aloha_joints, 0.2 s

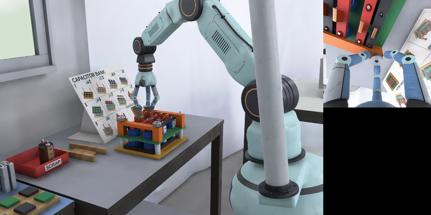R joints 22 32 82 4 59 -17, 515 -209 130, 0 1 -100, 99 -12 0, 37, tips 0 -26 146, 23 14 146, -23 13 146. Torso joints 270. Base. Camera -218 948 493, 48 -84 -26, -87 -49 -2
[0.385, 0.558, 1.427, 0.071, 1.032, -0.295, 0.26, 0.000, -0.026, 0.146, 0.023, 0.014, 0.146, -0.023, 0.013, 0.146, 0.270, 0.000, 0.000, 0.000]

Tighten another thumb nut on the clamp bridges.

[0.383, 0.554, 1.434, 0.065, 1.023, -0.761, 0.23, 0.000, -0.023, 0.146, 0.020, 0.012, 0.146, -0.019, 0.011, 0.146, 0.270, 0.000, 0.000, 0.000]
